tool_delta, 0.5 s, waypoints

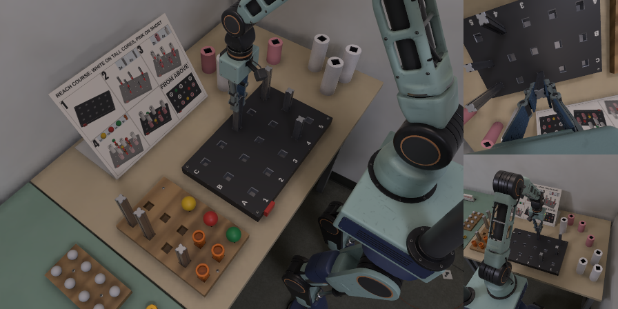R 20 781 720, -1 100 1, -58 0 -81, 19. Camera 929, 0 82 57, 100 0 0

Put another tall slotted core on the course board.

R501501512499500500481
